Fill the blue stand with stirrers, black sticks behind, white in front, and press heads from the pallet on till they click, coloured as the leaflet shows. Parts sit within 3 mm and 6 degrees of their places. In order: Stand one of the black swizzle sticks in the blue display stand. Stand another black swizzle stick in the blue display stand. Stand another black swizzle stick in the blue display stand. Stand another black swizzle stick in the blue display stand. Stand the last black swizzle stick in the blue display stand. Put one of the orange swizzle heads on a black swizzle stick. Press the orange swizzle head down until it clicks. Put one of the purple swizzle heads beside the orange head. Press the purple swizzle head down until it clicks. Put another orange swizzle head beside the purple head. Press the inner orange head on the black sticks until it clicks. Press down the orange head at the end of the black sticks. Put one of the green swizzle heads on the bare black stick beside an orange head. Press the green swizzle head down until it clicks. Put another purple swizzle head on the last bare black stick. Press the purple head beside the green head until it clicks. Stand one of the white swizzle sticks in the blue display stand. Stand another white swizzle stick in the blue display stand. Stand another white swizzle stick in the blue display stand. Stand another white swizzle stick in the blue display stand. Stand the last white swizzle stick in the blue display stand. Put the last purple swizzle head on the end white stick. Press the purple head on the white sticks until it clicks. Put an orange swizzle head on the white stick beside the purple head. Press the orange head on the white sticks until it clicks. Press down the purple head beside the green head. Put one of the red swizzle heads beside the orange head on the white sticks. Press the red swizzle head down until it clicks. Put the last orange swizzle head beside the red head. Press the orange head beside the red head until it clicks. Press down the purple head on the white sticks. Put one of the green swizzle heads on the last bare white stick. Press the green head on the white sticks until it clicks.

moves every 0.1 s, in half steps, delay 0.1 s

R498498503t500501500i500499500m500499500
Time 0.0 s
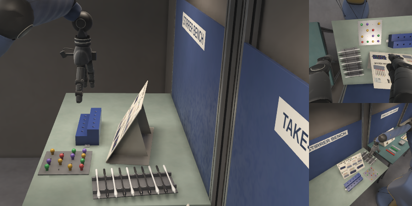C520 R437623622500600500504500600152t500408677i515590678m485590678e407538516

R496492502t500509500i500491500m500491500
R496484502t500512500i500488500m500488500e483482502
R497482501t500511499i500489499m500489499e480478502
R496488502t500508499i500490499m500490499
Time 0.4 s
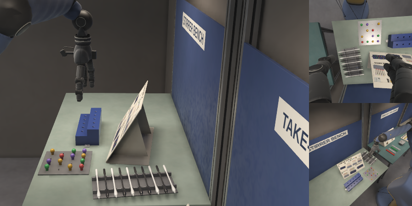C520 R437621622500600500504500600135t500420677i515578678m485578678e405535517

Rt500506500i500489500m500489500
Rt500506500i500488500m500488500
Rt500506500i500488500m500488500
Rt500507500i500488500m500488500
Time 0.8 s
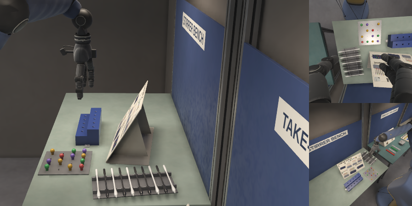C520 R437620622500600500504500600113t500428677i515564678m485564678e404534517

Rt500508500i500488500m500488500
R495496504t500509500i500488500m500488500
R495496504t500509500i500488500m500488500
Rt500509500i500488500m500488500
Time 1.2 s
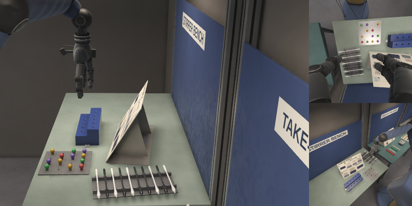C520 R437620622500600500504500600088t500438677i515549678m485549678e404534517

Rt500510500i500488500m500488500
Rt500510500i500488500m500488500
Rt500511500i500488500m500488500
Rt500512500i500488500m500488500
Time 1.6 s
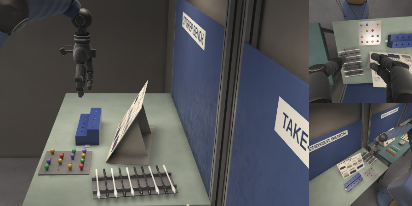C520 R437620622500600500504500600062t500451677i515535678m485535678e404534517

R498496503t500512500i500488500m500488500
R498492503t500512500i500488500m500488500
R496484502t500512500i500488500m500488500e502488501
R496476502t500513500i500495500m500495500e503478499
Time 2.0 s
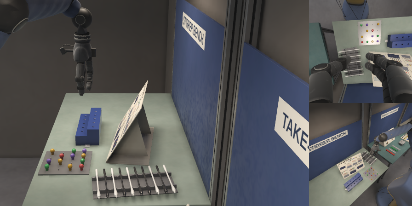C520 R437619622500600500504500600032t500466677i515520678m485520678e404533517

R498468503t500513500i500495500m500495500e504470500
R498464503t500513500i500497500m500497500e504468500
R498456503t500502499i500496499m500496499e503462499
R497448501t500509496i500490497m500490497e500456500
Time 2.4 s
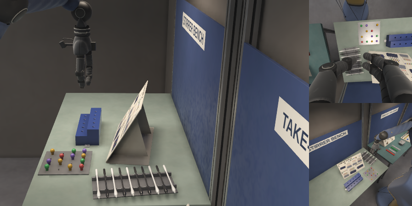C520 R437611622500600500504500600013t500480677i515516678m485516678e404526517

R497444501t500503499i500498499m500498499e497454501
R498448503t500510497i500495498m500495498e499456502
R498456503t500513496i500493497m500493497e503460502
R498454503t500499502i500504502m500504502e504460500
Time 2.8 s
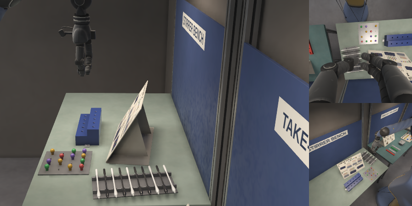C520 R437600622500600500504500600000t500490673i515509675m485509675e403516518

R498454503t500497502i500502501m500502501e503460499
R496456502t500492504i500507503m500507503e503460499
R496456502i500504501m500504501e503460499
R496458502e504462500
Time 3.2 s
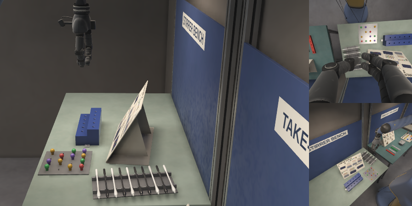C520 R436591622500600500504500600007t500484676i515513678m485513678e403507517

R498456503e502460501
R498456503e502460501
R498456503e503460499
R496458502e505462499
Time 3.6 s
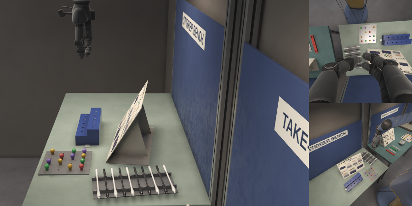C520 R437582622500600500504500600009t500484677i515515678m485515678e403498518

R496456502e503460499
R498454503e503460499
R498456503e503460499
R496458502e504462500
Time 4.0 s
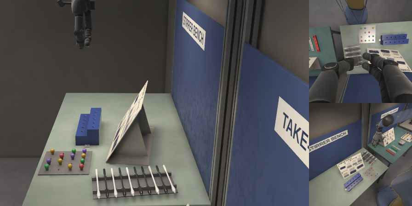C520 R437574622500600500504500600009t500484677i515515678m485515678e403489518

R496456502e503460499
R498456503e503460499
R498454503e502458501
R496456502e503460499
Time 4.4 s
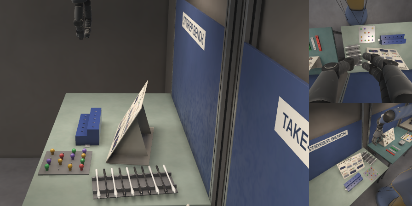C520 R437565622500600500504500600009t500484677i515515678m485515678e403480518

R496456502e503460499
R496456502e503462499
R498458503e504462500
R498456503e504460500
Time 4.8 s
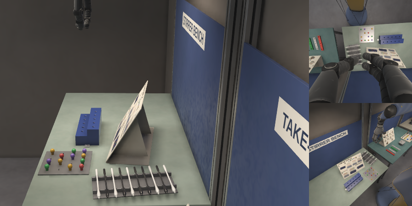C520 R437556622500600500504500600009t500484677i515515678m485515678e403471517

R498454503e503458499
R496454502e503460499
R496458502e503462499
R496458502e503462499
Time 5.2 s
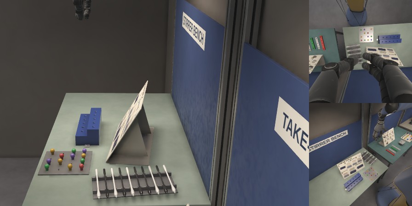C520 R437547622500600500504500600009t500484677i515515678m485515678e403462517

R498456503e503462499
R498458503e504462500
R498462503e505462499
R496468502e508466498
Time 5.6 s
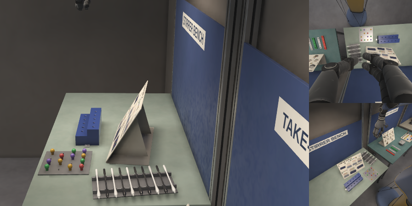C520 R437539622500600500504500600009t500484677i515515678m485515678e404454517

R496476502e507476500
R496484502e504486500
hold
hold
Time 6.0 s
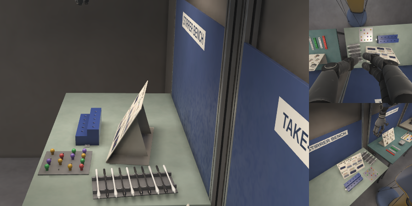C520 R437536622500600500504500600009t500484677i515515678m485515678e404450517

hold
B499503503
B497511512
B494523525
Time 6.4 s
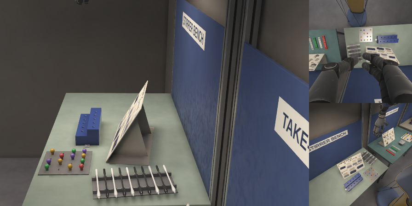C520 R436535624500600501503499600009t500484677i515515678m485515678e405450521

B491536539
B488547550
B485555559
R494496506 B483561565
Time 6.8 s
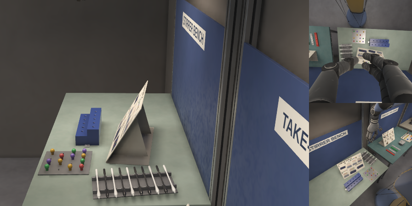C520 R426536664500600500489500599009t500483677i515515678m485515678e409449557

B482563568
B482561566
B484555560
B487548552
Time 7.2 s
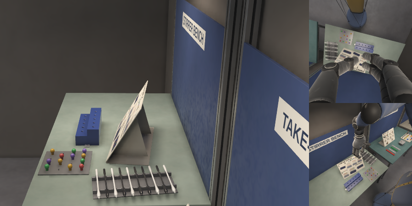C520 R403535713500600500471500596009t500483677i515515678m485515678e407449602

B490537540
B494525526
B498511512
hold
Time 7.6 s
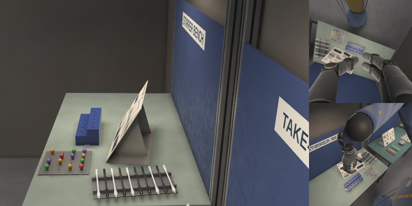C520 R390535734500600499463501593009t500483677i515515678m485515678e404449622

hold
hold
hold
hold
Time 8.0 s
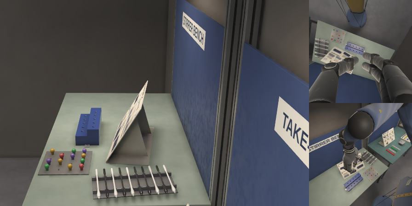C520 R391535731500600500463499593009t500483677i515515678m485515678e404450623

hold
hold
hold
hold
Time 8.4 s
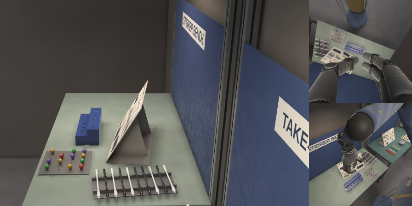C520 R391535732500600500463500593009t500483677i515515678m485515678e404450623

hold
R501514489e499496486
R509532473500498500500e505498466
R522552450500494500500e534524448
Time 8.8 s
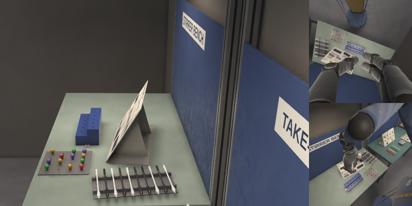C520 R392539729500600500462500593009t500483677i515515678m485515678e404449619

R532566433500488500500
R541580420500478500500
R542584414500472500500
R540588410500470500500e546550416
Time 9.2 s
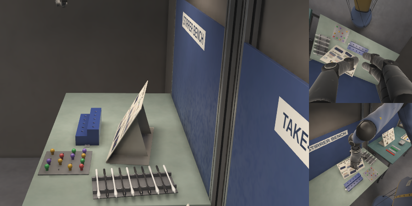C520 R401555713500600500450500586009t500483677i515515678m485515678e415458604

R539588412500470500500e539548416
R539588412498472499500
R542588411498472499500
R544588410498474499500
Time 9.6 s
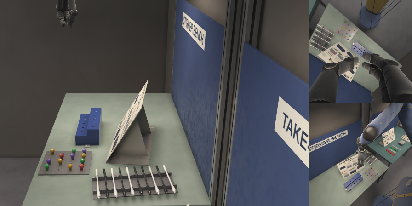C520 R410574693500600500432500574009t500483677i515515678m485515678e423469587

R545588408500474500500e524558410
R544588407501474498500
R540586410499476497500
R542586411498476499500e514564418
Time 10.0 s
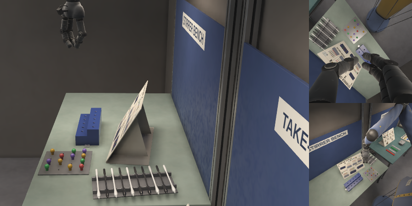C520 R420593674500600501420499560009t500483677i515515678m485515678e427482569

R544588410498476499500e509564415
R544588410499476497500e506566413
R543588409499476497500e502568416
R542590411498476499500e499570417
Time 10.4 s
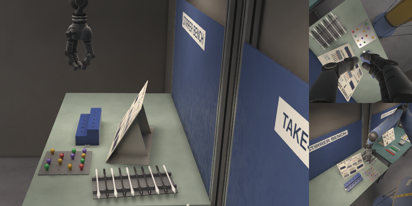C520 R430613654500600500410500545009t500483677i515515678m485515678e428495552

R542590411498476499500e495570421
R542590411499476497500e488568420
R542588414499476497500e486568423
R542590414499474497500e483566428
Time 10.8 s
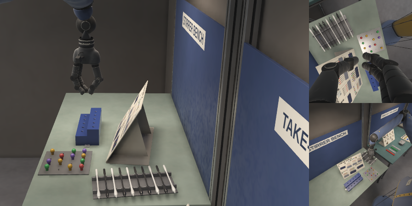C520 R439632636499600500404499528009t500483677i515515678m485515678e426509536

R543594412499474497500e481566432
R541592415501474498500e479560440
R541594415501474498500
R541596420499472497500
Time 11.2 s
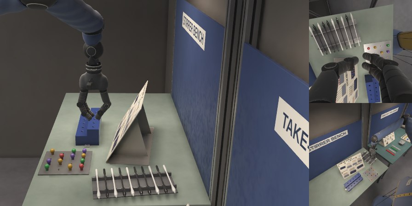C520 R449653617499600501400499509009t500483677i515515678m485515678e422521523

R539598419499472497500e486556464
R539602423499472497500e487550467
R536602429501474498500e491550476
R529600441501480498500e496550484
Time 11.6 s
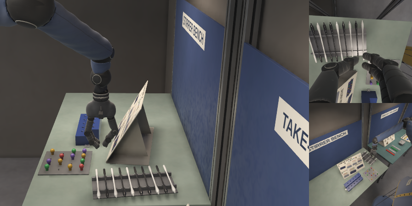C520 R457675600499600500401499488009t500483677i515515678m485515678e420532517

R522594453499486497500
R514576471e504552498
R508556486e500552493
R502528497502500497500e496534491
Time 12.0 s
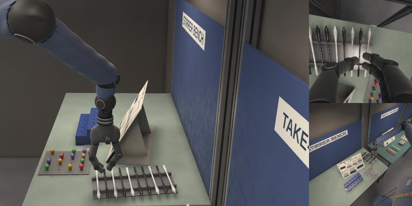C520 R461693593499600499402499482009t500483677i515515678m485515678e421542516

Re497514494
R498496503501500498500
hold
R498504503
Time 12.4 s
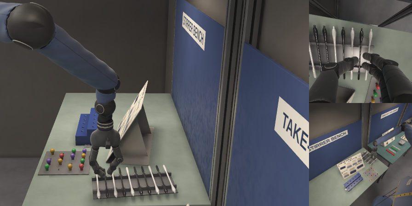C520 R461694593500600500402500482009t500483677i515515678m485515678e421543516

R498534503
R497566505
R497562505
R498536503
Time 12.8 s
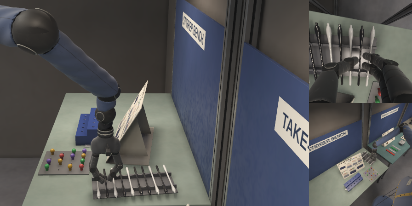C520 R461705593500600500402500482009t500483677i515515678m485515678e423549520

R497514501e496526495
R495504501e491528488
R496500500e491524488
R497500501t500505500i500497501m500497501e496516495
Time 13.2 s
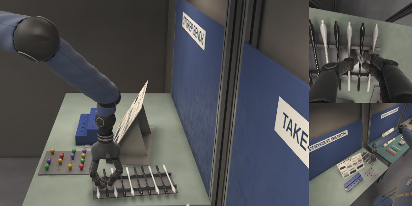C520 R461707593500600500402500482008t500483677i515514678m485514678e422553518

Ri500496501m500496501e498514499
Rt500506500i500496500m500496500
Rt500503499i500498499m500498499
Rt500509495i500493496m500493496
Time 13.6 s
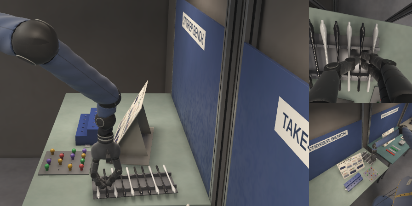C520 R461707593500600500402500482003t500487677i515512679m485512679e422554518

Rt500515492i500488494m500488494
R497494501t500517491i500487494m500487494
R496474502e491504488
R497450505501504498500t500516493e479504472
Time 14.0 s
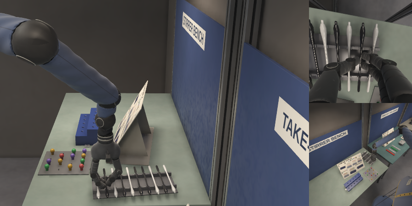C520 R461706593500600500402500482000t500489676i515511678m485511677e421554516

R490428517506516497500
R482414531514532496500t500515493
R475414548521550496500
R471424559527564497500
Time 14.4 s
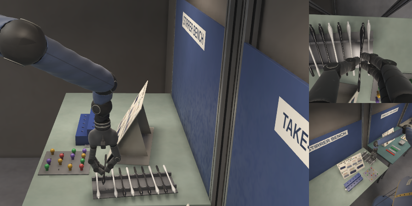C520 R458690600504600509400504504000t500488676i515511678m485511677e413552507

R468436567531570499500
R468444572534570501500e459502458
R468450576536570505500e464504466
R465452581539568508500e468510472
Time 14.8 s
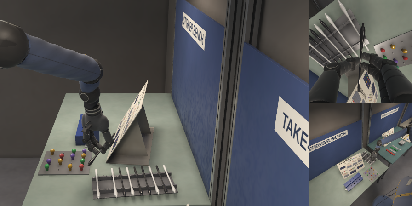C520 R452678615513595527415497552000t500488676i515511678m485511677e406552499

R464454588541566512500e473512475
R463456589542564515500
R462460595543564518500
R462464598544560520500
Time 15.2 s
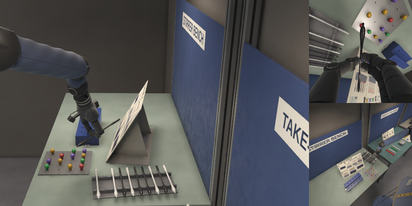C520 R445669634521587545449471581000t500488676i515511678m485511677e403555497

R463468601544556523500e503524506
R464470604545556526500e512524511
R463474608549554528500e517530519
R465478609549552531500e520542525
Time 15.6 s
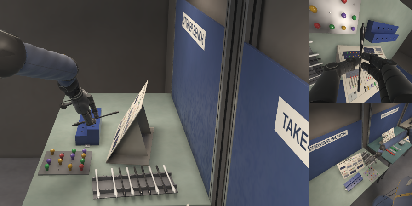C520 R439662655528575560491440579000t500488676i515511678m485511677e407560501

R467480610550548533500e525548533
R467482610550546533500e527560541
R470484612551542536500e529566546
R471488610552540539500e528576553
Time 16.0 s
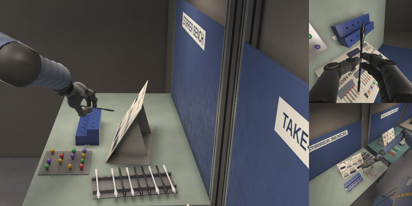C520 R433658678533560573532420551000t500488676i515511678m485511677e415571511

R475492612555538541500e527586562
R477494609555534541500
R477496609556532543500
R482500605557530546500e507612573
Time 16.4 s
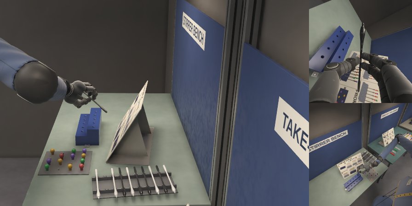C520 R429656701538541583565424508000t500488676i515511678m485511677e420590526

R483502603557526549500e502610577
R488504601559522550500e494612579
R490506598557518549500e485612579
R492508595557516549500e479610580
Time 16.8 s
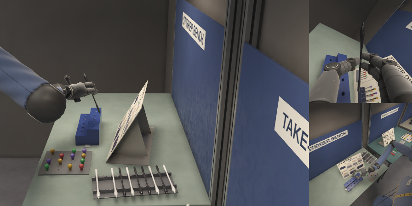C520 R428657722540521589586457472000t500488676i515511678m485511677e421611543

R495510589554512547500e477600581
R499510587548508541500e476588578
R502512573534504529500e480566567
R504510558522502517500e486546552
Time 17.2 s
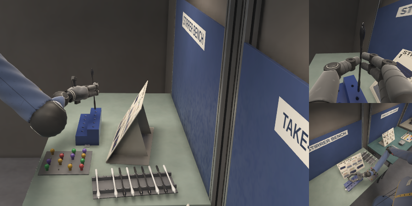C520 R428658739541503591591495459000t500488676i515511678m485511677e417629558

R503506532e494524531
R498502512503500502500e499508511
hold
hold
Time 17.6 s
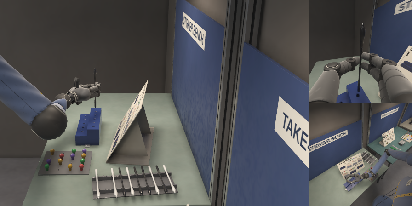C520 R429659743541500591591500459000t500488676i515511678m485511677e416632562

hold
hold
R498498503
R498498503
hold
